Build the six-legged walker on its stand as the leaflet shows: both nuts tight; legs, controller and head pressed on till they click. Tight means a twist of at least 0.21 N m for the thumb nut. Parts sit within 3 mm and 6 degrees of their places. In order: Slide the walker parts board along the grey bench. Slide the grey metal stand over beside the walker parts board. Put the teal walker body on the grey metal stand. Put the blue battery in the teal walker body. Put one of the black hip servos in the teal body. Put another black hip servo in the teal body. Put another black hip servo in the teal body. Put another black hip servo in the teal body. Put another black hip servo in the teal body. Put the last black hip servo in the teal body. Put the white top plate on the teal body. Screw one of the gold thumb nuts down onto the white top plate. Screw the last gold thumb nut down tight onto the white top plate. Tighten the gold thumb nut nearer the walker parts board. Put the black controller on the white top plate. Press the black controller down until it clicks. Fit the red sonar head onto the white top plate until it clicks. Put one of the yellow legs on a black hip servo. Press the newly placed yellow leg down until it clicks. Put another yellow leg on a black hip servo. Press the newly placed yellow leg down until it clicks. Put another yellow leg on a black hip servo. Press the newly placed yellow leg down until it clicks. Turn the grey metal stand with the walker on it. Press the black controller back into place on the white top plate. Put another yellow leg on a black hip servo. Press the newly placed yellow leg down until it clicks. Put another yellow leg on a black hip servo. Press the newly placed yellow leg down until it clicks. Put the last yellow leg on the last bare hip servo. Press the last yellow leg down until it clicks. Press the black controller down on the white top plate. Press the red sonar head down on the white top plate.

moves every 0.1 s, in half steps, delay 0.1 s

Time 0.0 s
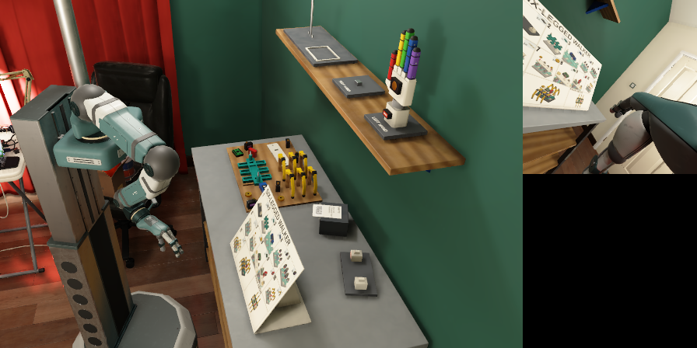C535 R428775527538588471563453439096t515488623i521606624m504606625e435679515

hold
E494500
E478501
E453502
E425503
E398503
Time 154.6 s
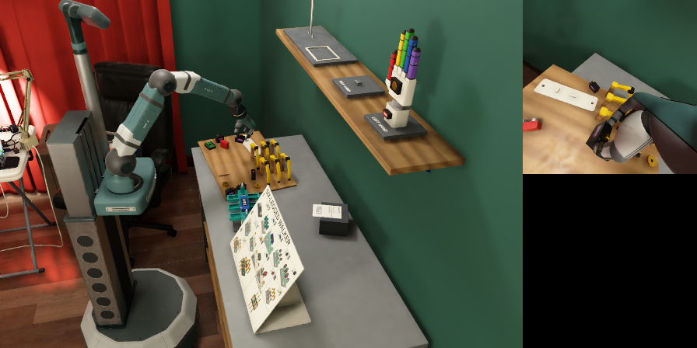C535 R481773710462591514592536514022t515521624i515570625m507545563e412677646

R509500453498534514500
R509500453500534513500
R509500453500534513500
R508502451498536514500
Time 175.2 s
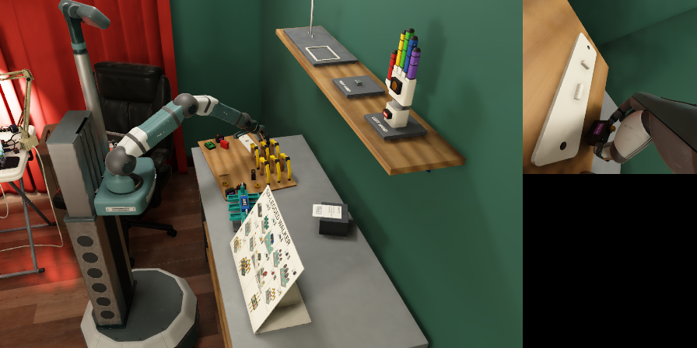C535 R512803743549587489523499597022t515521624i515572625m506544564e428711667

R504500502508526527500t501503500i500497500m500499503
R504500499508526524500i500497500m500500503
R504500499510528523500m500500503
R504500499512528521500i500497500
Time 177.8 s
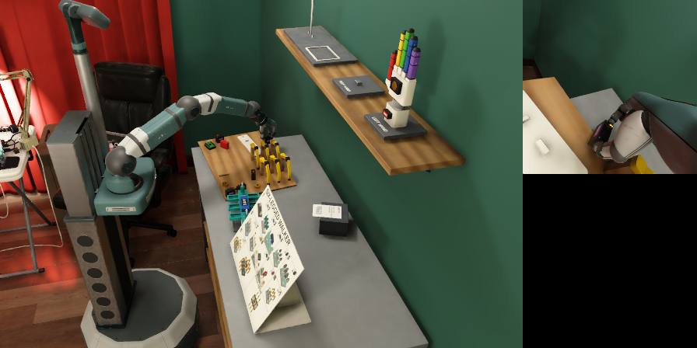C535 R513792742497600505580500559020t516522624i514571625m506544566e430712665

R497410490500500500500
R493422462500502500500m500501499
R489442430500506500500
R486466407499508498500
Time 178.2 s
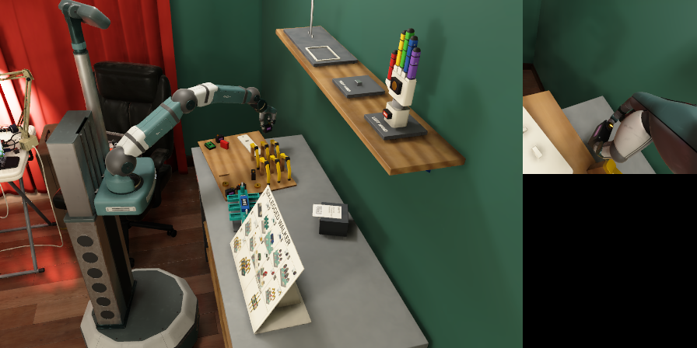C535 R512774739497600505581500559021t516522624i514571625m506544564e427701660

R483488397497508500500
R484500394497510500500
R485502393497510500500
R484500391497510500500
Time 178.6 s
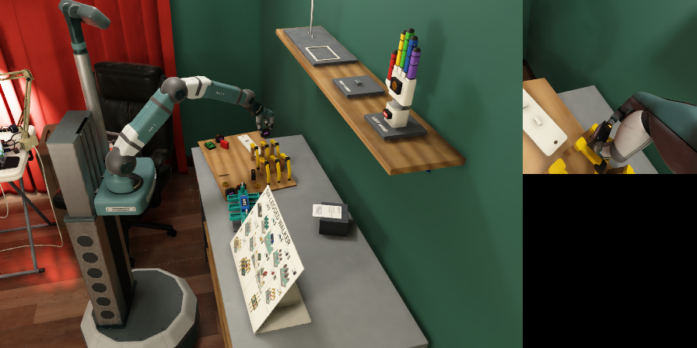C535 R509770718499600505584499553021t516522624i514571625m506545563e421685649

R484500391498512501500
R487500391498512501500
R487500391496512501500
R485500390496514501500
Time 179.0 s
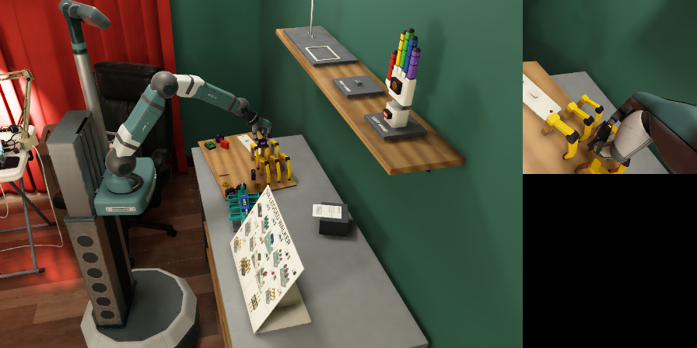C535 R505770695500600504589499546021t516522624i514571625m506545563e415675638

R485500390498516501500
R485500390497516500500
R485500390497516500500
R485500390497516500500t500520495i504480495
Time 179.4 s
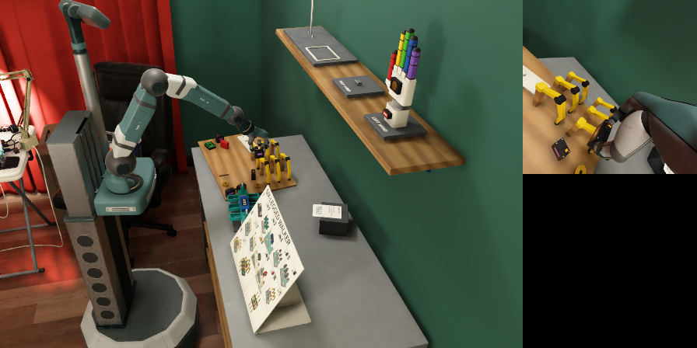C535 R501770673500600503593499536021t516522624i514571625m506545563e408669629

R485500390497518500500
R487500389497518502500
R488502390496518501500
R488522400497518500500
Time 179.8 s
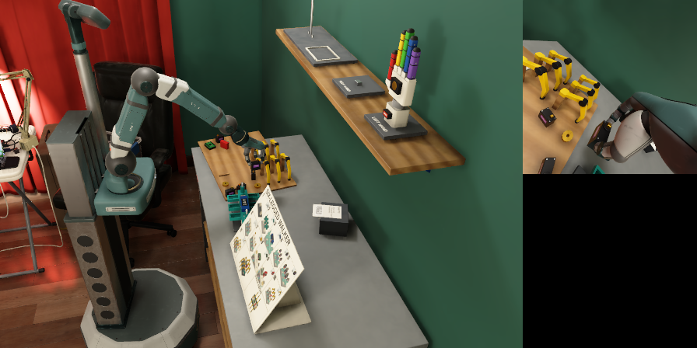C535 R498770650500600501597499524021t515522624i516571625m506545563e402665621

R489544417497516500500
R495564451
R500570480
R501560492
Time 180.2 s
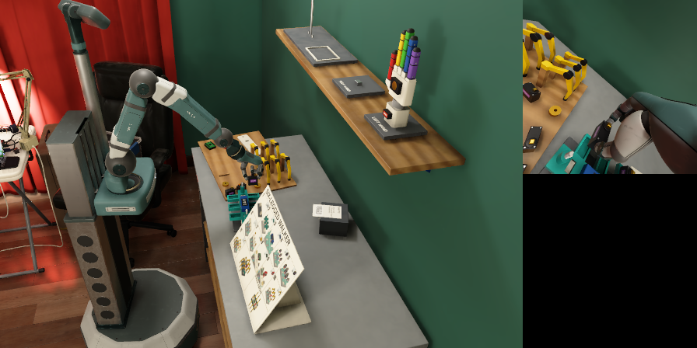C535 R496778634501600500599499514021t514522624i516571625m506545563e404665617

R501544494
R500522497
hold
Rt503520495
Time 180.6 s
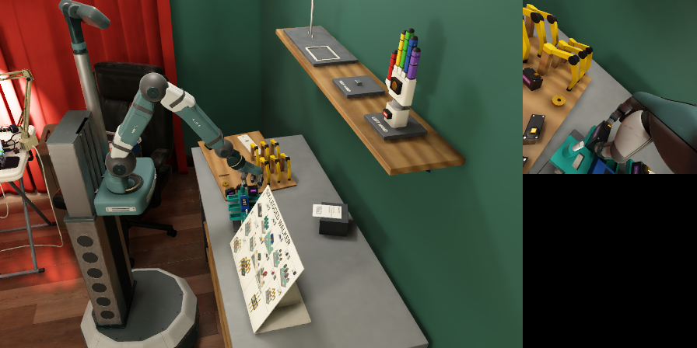C535 R496788633500600500599500514021t514522624i516571625m506545563e411668618

hold
hold
R504498495504510512500
R505498491507516522500
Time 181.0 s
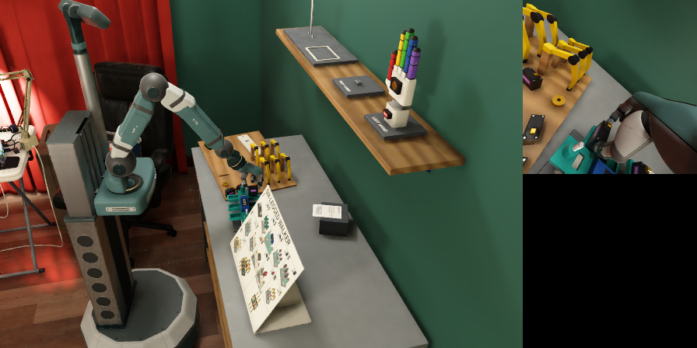C535 R496788633500600500599500514021t515522624i516571625m506545563e411668618

R505506494505512516500
R502510499
R498510501
R498506501
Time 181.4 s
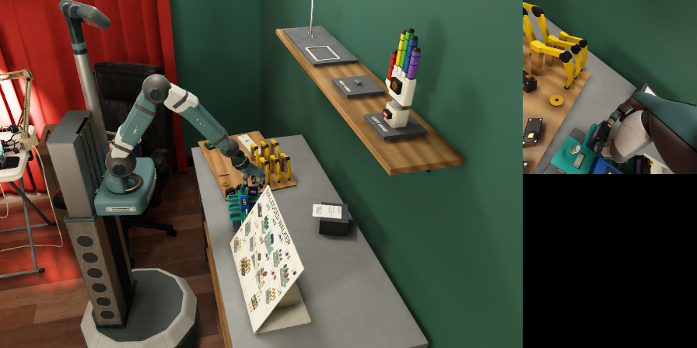C535 R496789632490599503599510506021t515522624i516571625m506545563e413670618

R500504503500498500500
R501500507
R505500506
R507500502
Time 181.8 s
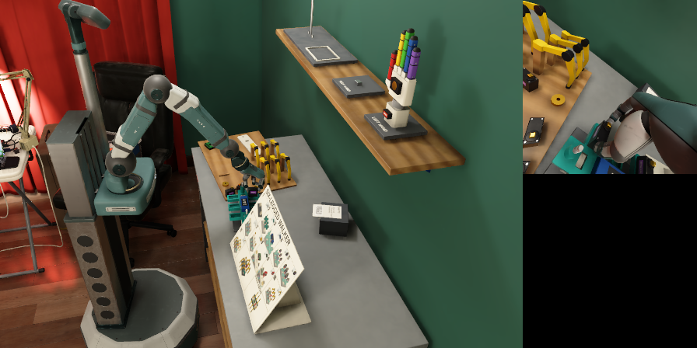C535 R496790633490599503599510507021t515522624i516571625m506545563e414670618

R502502499501500494500
R494502499502500486500t503520495i501480494
R492504499502500486500
R493504498501500489500
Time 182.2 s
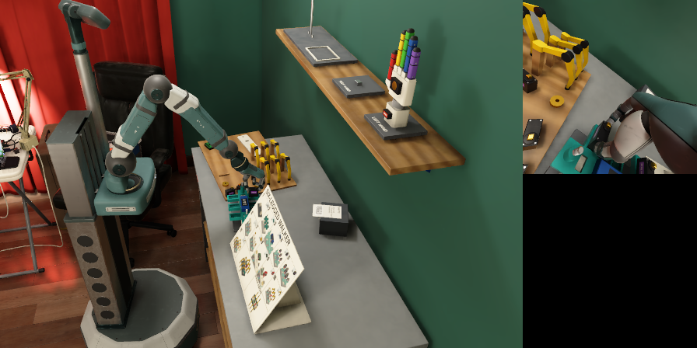C535 R496790633495600504600505507021t515522624i516571625m506545563e414670618

R495508496
R496512498500500497500
R499510498
hold
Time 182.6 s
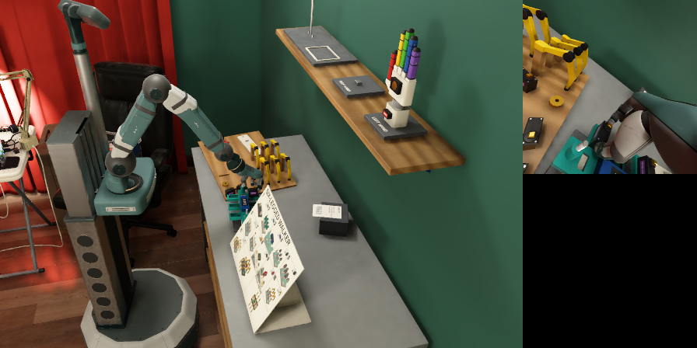C535 R496791633500600504600499507021t514522624i515571625m506545563e413670618

hold
Rt504515497i502485497
Rt502505499i501495499
Rt500499500i500501500
Rt500497500i500503500
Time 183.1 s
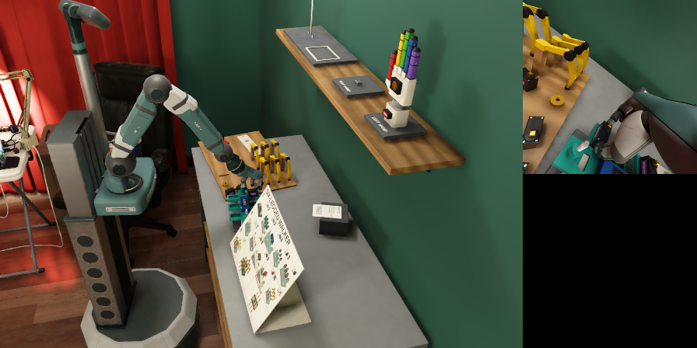C535 R496792633500600504600499507022t514521624i515572625m506545563e414670618

Rt500495500i500504500
Rt501494500i500506500m500499505
Rt501496500i500504500m500498507
Rm500498508
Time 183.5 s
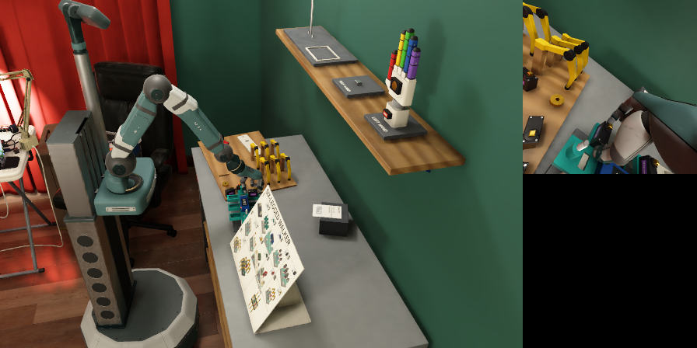C535 R496792633500600504600499507030t514516624i515577625m506544566e414670618

R500496500m500500506
R500482500m500501504
R500462500t500506500i500495500m500501503
R500442500t500505500
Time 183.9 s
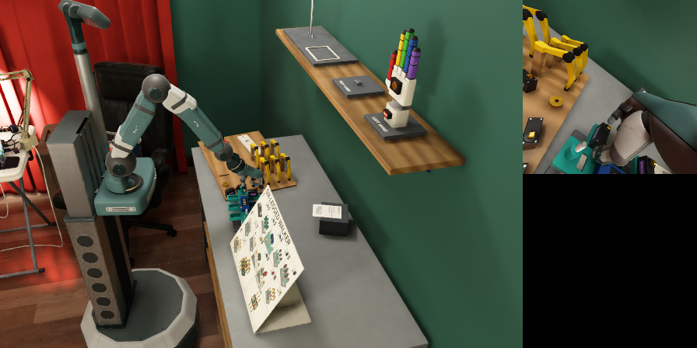C535 R496790633500600504600500507031t515515624i515578625m506543573e413669618

R500428500t500505500i500495500
R500418500t500504500i500496500
R500414500t501502500i501497500
R500412500t501508499i501491499m500500498
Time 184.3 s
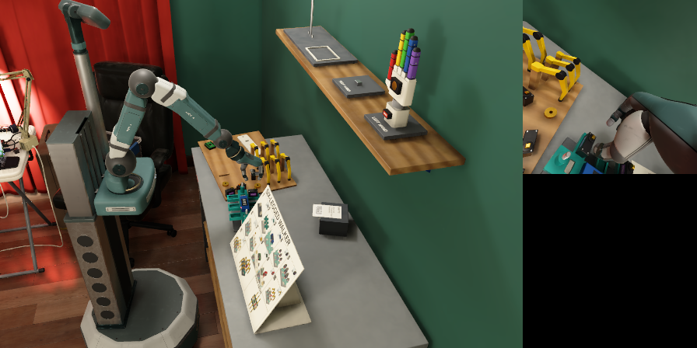C535 R496774633501600504600499507022t515521624i515572625m506543574e402664617

R500410500t500502500i500497500m500500499
R500410500t501509498i501491498m500500498
R498410501t499498501i499504501m500500501
R490412513498494501500
